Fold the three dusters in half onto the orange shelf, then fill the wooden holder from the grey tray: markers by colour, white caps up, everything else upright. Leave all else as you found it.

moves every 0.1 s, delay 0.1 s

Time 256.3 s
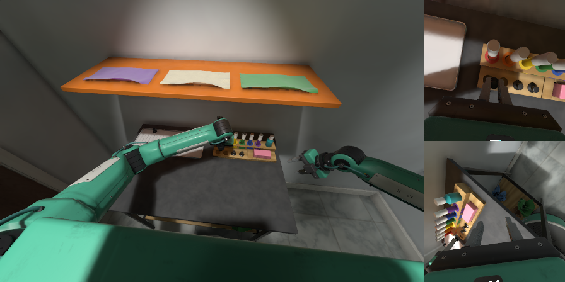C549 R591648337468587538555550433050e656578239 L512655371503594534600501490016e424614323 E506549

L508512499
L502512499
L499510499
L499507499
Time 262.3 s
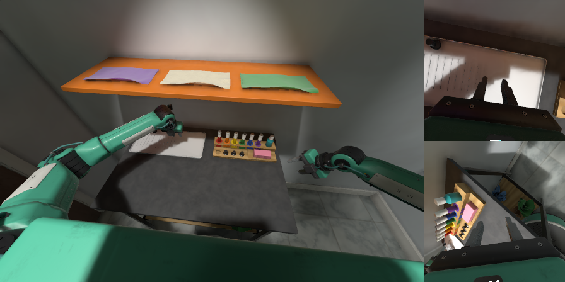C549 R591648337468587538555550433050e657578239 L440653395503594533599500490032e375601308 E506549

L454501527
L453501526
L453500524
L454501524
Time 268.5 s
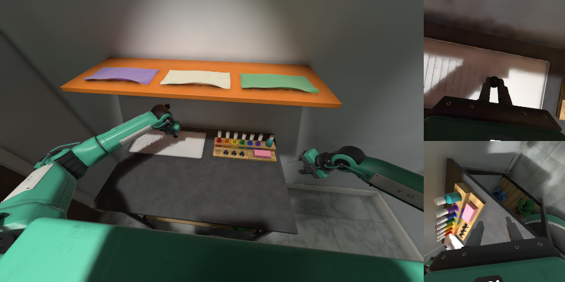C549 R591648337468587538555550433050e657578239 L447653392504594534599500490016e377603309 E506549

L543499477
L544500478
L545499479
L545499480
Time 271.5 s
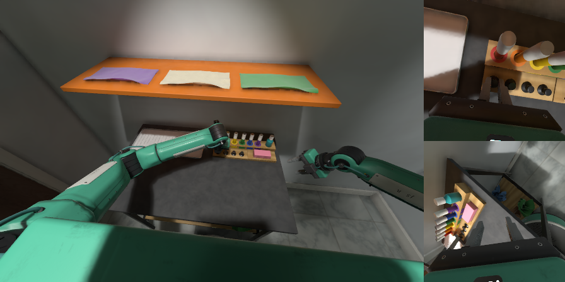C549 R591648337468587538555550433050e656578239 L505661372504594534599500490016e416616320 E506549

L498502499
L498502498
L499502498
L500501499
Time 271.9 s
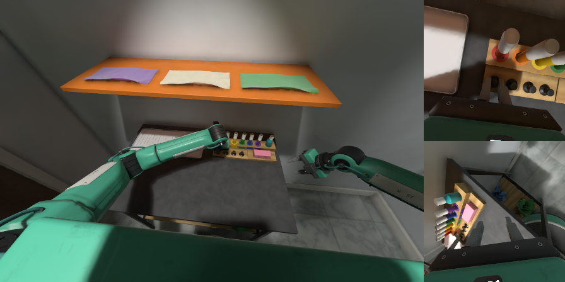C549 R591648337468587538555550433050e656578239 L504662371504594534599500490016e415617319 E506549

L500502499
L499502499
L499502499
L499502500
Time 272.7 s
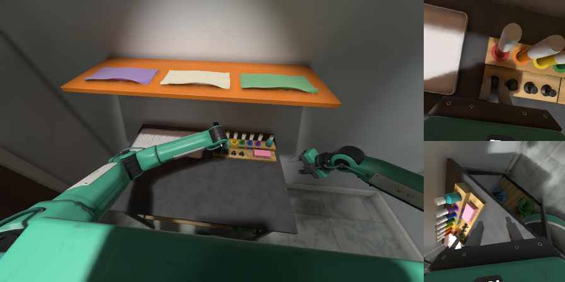C549 R591648337468587538555550433050e656578239 L504664372504594534599500490016e416618319 E506549

hold
hold
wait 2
L499499499500500500515
L499499499500500500512
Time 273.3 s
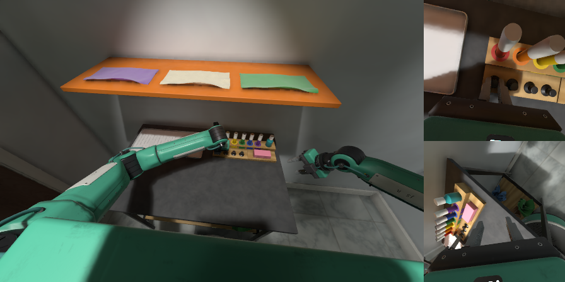C549 R591648337468587538555550433050e656578239 L504663371504594534599500490016e415617319 E506549

hold
hold
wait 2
L499495499
L499489498
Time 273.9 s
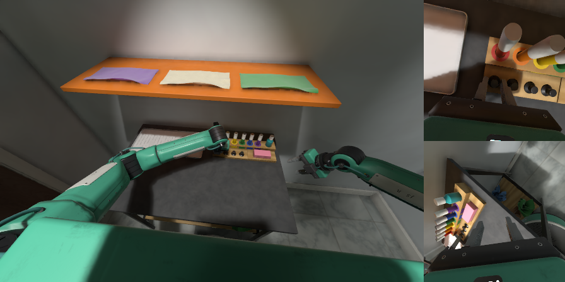C549 R591648337468587538555550433050e656578239 L504663371504594534599500490028e415617319 E506549

L498482496
L498479494500500500509
L497478491501503500500
L495479488503507499516
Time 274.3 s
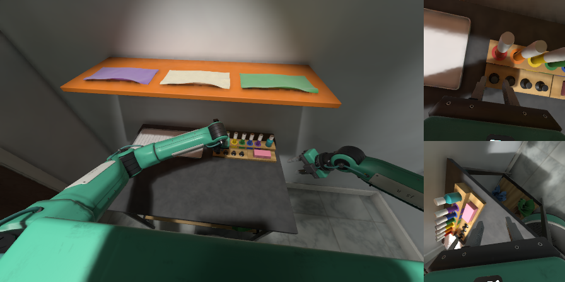C549 R591648337468587538555550433050e656578239 L504655369504594535599500488037e414615320 E506549

L494480485504512498500
L493481483505515498516
L492482482506517498500
L492482482506517498516
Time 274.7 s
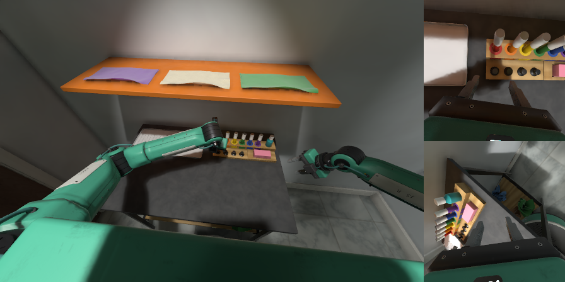C549 R591648337468587538555550433050e656578239 L502647363514591540595499469069e404613319 E506549

L491482481505517497500
L492482480505517497516
L492483479505516497500
L492485480505516498508
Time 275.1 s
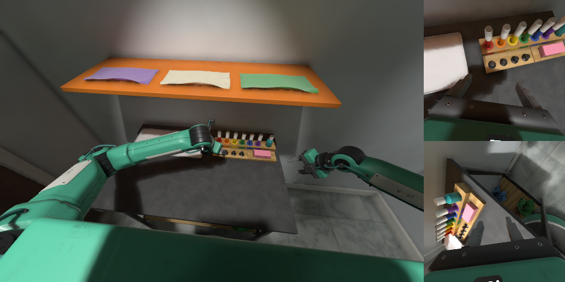C549 R591648337468587538555550433050e656578239 L499640355527587542585499447101e393609316 E506549

L493488484505513498500
L495491488503510498500
L497494493
hold
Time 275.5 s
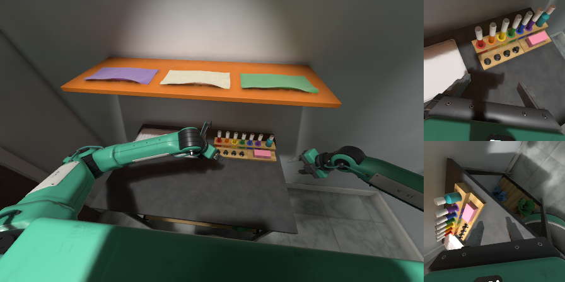C549 R591648337468587538555550433050e656578239 L497636350535584541576500435109e387607314 E506549

L500499500501500500500
hold
hold
hold
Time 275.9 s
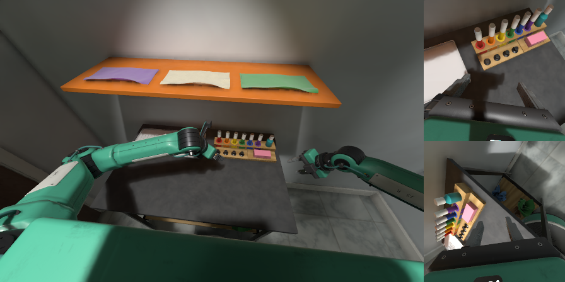C549 R591648337468587538555550433050e656578239 L497636350535584542576500435109e387607314 E506549

hold
hold
hold
hold
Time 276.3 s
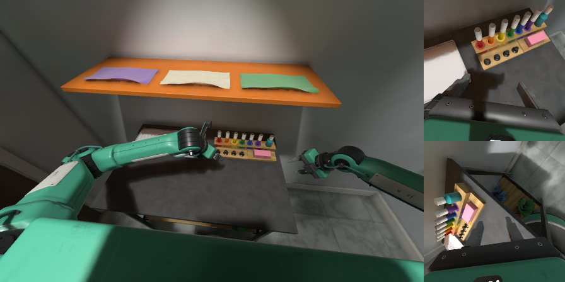C549 R591648337468587538555550433050e656578239 L497636350535584542576500435109e387607314 E506549

hold
hold
hold
hold
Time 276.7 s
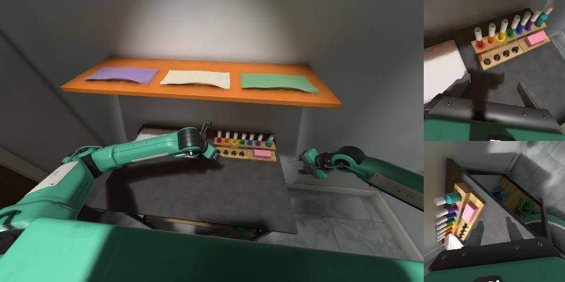C549 R591648337468587538555550433050e656578239 L497636350535584542576500435109e387607314 E506549

done
